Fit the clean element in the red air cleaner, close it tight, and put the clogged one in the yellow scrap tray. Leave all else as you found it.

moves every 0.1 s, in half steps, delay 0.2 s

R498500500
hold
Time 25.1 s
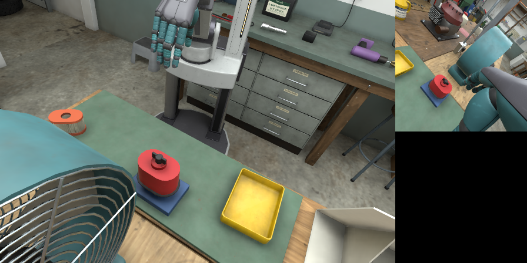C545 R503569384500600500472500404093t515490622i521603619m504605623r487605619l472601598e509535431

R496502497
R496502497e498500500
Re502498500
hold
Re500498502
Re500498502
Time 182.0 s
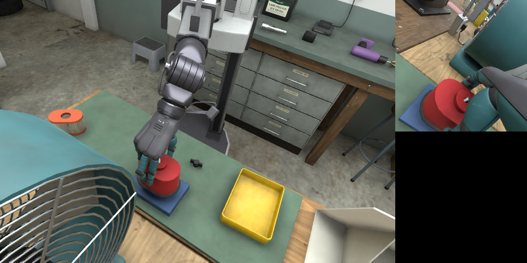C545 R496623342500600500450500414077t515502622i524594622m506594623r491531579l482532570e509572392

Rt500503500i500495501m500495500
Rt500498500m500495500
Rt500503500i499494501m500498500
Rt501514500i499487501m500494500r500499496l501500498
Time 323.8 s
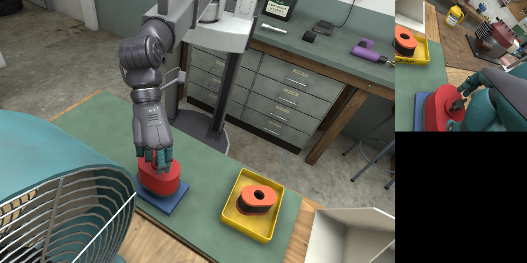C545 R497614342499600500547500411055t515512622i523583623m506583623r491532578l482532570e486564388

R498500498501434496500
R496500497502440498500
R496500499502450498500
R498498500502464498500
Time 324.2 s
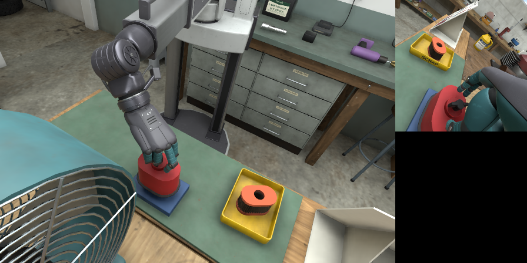C545 R497614341500600499582500443055t515512622i523583623m506583623r491532578l482532570e478564377

R498500500500474498500
R498500500500484500500
hold
hold
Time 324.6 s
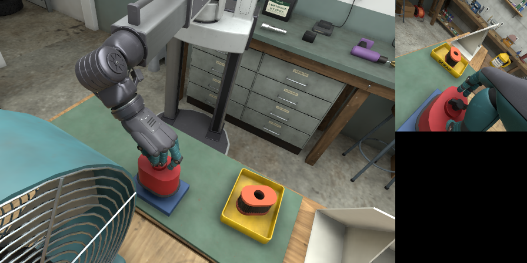C545 R496614341500600500593500464055t515512622i523583623m506583623r491532578l482532570e475564372

hold
Rt500504500m500496500
Rt500505500i500498500m500495500
Rm500495500
Rm500495500
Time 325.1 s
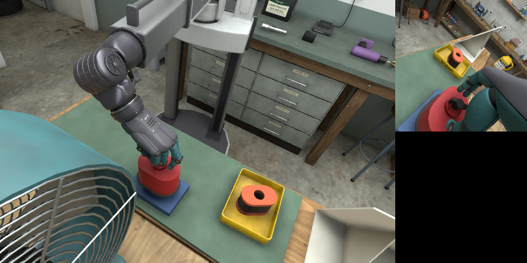C545 R496614341500600500594500466053t515514622i523583623m506581623r491532578l482532570e476564372

Rm500495500
Rt500501500i500499500m500495500
Rt500501500m500495500
Rt500502500m500495500
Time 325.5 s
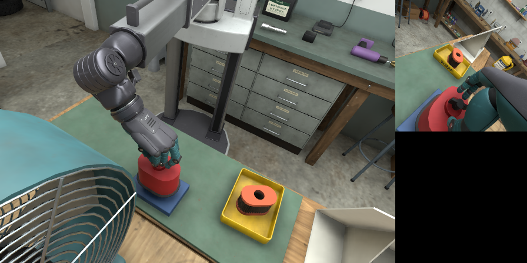C545 R496614341500600500594500466045t515518622i523581623m506574623r491532578l482532570e476564371

Rt500503500i500499500m500495500
Rt500504500m500495500
Rt500505500m500495500
Rt500505500i500504500m500495500
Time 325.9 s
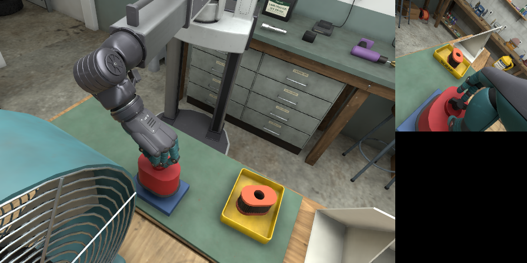C545 R496614341500600500594500466038t515520622i523580623m506568623r491532578l482532570e476564372

Rt500505500m500495500
Rt500505500m500495500
Rt500505500i500504500m500495500
Rt500505500
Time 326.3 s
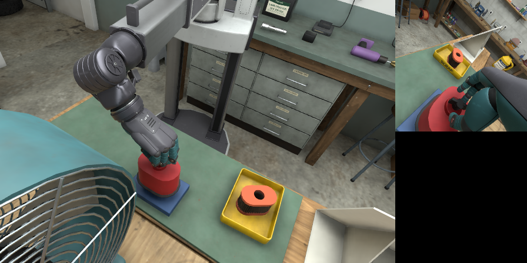C545 R496614341500600500594500466032t515526622i523583623m506562623r491532578l482532570e476564371

Rt500505500i500503500m500500499
Rt500505500i500503500
R498500500t500505499i500503499
Rt500505500i500503500
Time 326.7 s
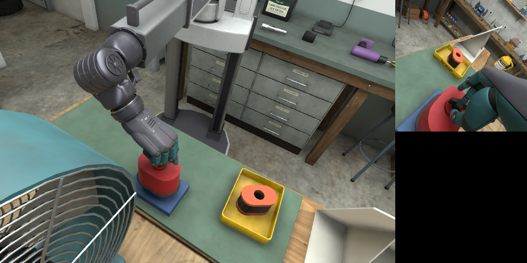C545 R496614341500600500594500466027t515532622i523587623m506561623r491532578l482532570e476564371

Rt500502500
Rt500506498i500498501m500496499r500499498
Rt501514494i500493501m500492497r500499496l501499497
Rt502520491i500490501m500489496l501499496
Rt502518492r500499496l502499496
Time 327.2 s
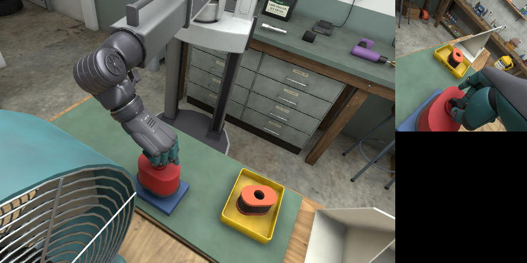C545 R496614341500600500594500465024t516535622i523587623m506561623r491531578l482532569e476564371

Ri500495500m499490495r500499496l502499496
Rm499489495r500499496l501500496
Rr500499496l501499496
Rr500499496l501499496
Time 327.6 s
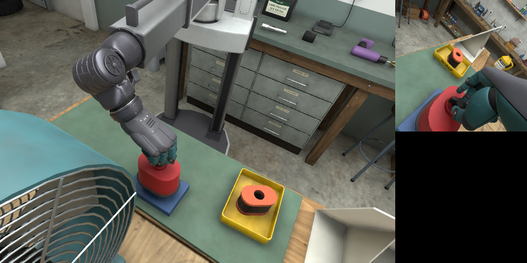C545 R496614341500600500594500466018t516537621i523579624m506560623r492530573l484531564e475564371

Rt500509497m500495498r500500499l500500499
Rt500500499m499500500r500501502l500500502
Rt500499500i500501500m500501500
Rm500501500
Rt500501500i500502500m500501500
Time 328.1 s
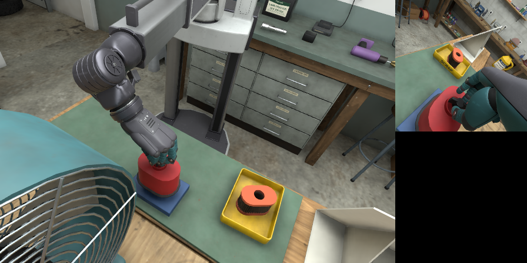C545 R496614341500600500594500466020t516535622i523578624m506561623r492530572l484530562e476564371

Rt500500499i500502500m500502500
Rt500496500i500506500m500505500l500501501
Rt500488500i500510499m500510500r500500502l499501504
Rt500485500i500509499m500512500r500501503
Rt499489500i500506499l499501505
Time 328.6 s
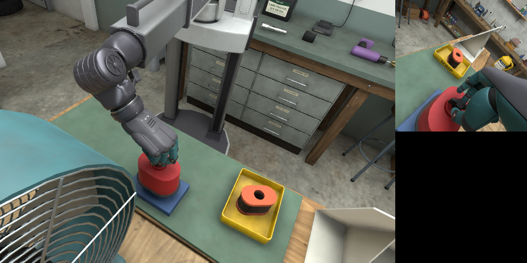C545 R496614341500600500594500466025t516533621i523582624m506563623r492531573l484530563e476564371

Rt499495500m500505500r500501502l499502504
Rr500500502l500501502
Ri500499500l500501502
Ri500498500
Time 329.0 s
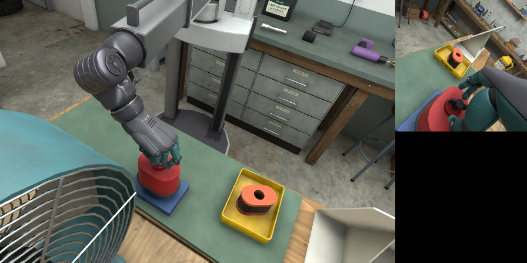C545 R496614341500600500594500466049t515519622i523591623m506576623r492532577l482532569e476564371

Ri500498500l500500502
Ri500498500
Ri500498500
Ri500497500
Ri500497500
Ri500497500
Ri500497500
hold
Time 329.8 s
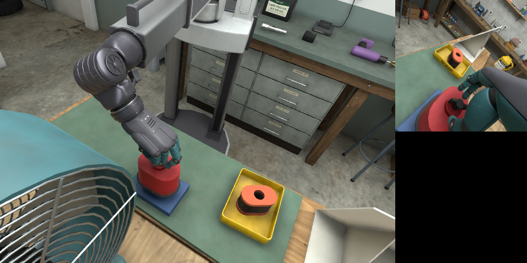C545 R496614341500600500594500466046t515519622i523584623m506576623r492531578l482532571e476564371

Ri500497500
Ri500497500
Ri500497500
Ri500497500
Ri500497500
Ri500497500
Ri500497500
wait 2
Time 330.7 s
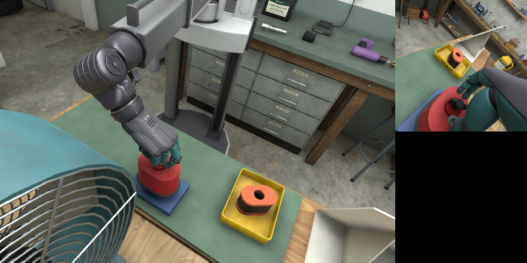C545 R496614341500600500594500466042t515519622i523577623m506576623r492531578l482532571e476564371

Rt500503500i501498500m500497500
Rt500504500i501496500m500495500
Rt500504500i500496500
Rt500504500i500496500m500495500
Rt500504500i500497500m500495500
Rt500504500i500497500m500495500
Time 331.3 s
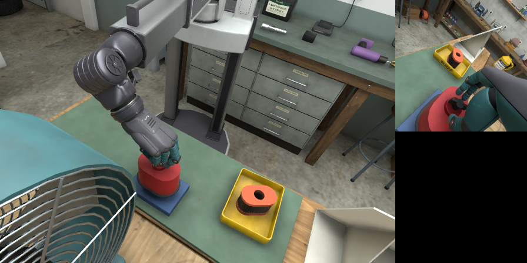C545 R496614341500600500594500466034t515523622i524573623m506571623r492531578l482532571e476564371

Rt500504500i500497500m500495500
Rt500504500i500497500m500495500
Rt500504500i500497500m500495500
Rt500504500i500497500m500495500
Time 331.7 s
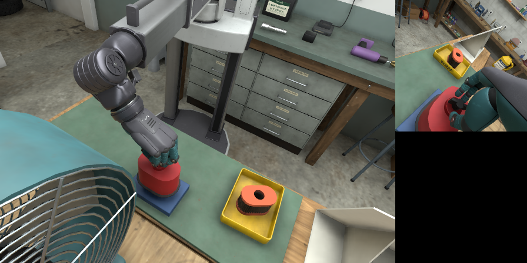C545 R496614341500600500594500466025t515527622i524569623m506565623r492531578l482532571e476564371

Rt500504500i500497500m500495500
Rt500505500i500497500m500495500
Rt500505500i500497500m500500499
Rt500505500i500497500m500501499
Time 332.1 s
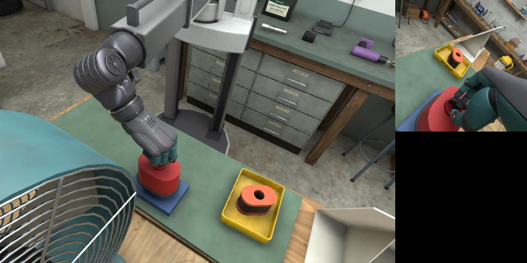C545 R496614341500600500594500466016t515532622i524565623m506560623r492531578l482532571e476564371

Rt500499500i500496500
hold
Ri500496499
Rt500503499i499500500
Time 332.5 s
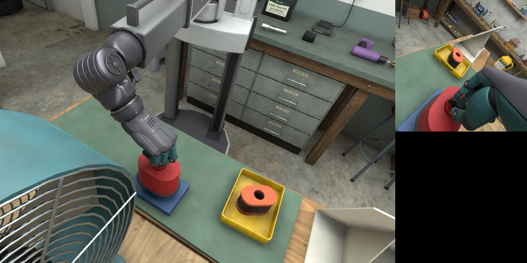C545 R496614341500600500594500466013t515533623i524562623m506562623r492531578l482532571e476564371

Rt501511496i499497499m500496498r500499498l501500499
Rt501517494i499494498m500493497r500499496l501499496
Rt500510497i499495499m500496499l502499496
Rt500511497i499494499m500495499r500499496l502499496
Rt501512496i499493499m499494498r500499496l502500496
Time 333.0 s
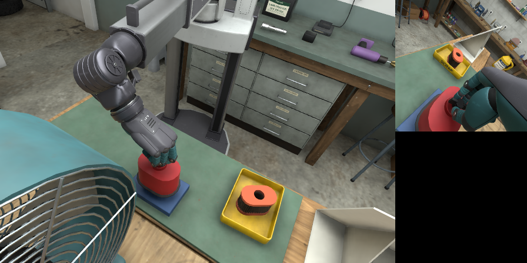C545 R496614341500600500594500465010t516535622i524560622m506560622r492531575l483531567e476564371

Rt501514495m499493497r500499496l501499496
Rr500499496l501499496
R498500500500504500500t501515494r500499496l500499496
R498498500500512500500r500499496
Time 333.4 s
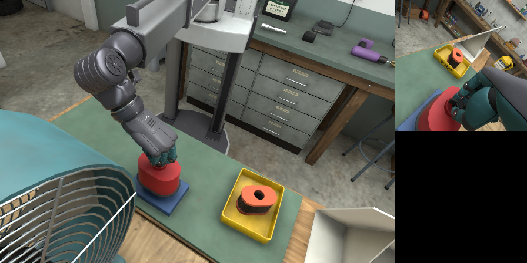C545 R496614341500600500594500465009t515535622i524559622m506560622r492529572l484530562e476564371

R498498500500522498500i498493498r500499496
R498498500500530498500t501516494m500493497r500499496l500501498
R500498500500536500500r500500496
R500500500500538500500
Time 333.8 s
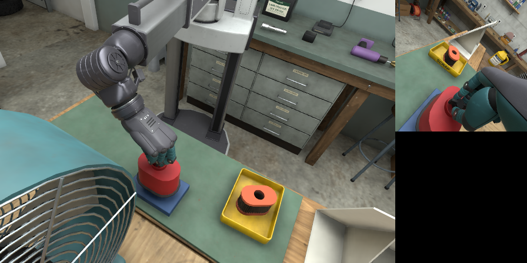C545 R496614341501600500588499453009t515535622i523559622m506560622r492528568l483530559e476564375

R500500500500538500500t503517493r500500497l501501499
R498500498500538500500i499493498m500492496r500500497
R498498498500538500500t503518493
R498498500500538500500t503518492i499492498r499501498
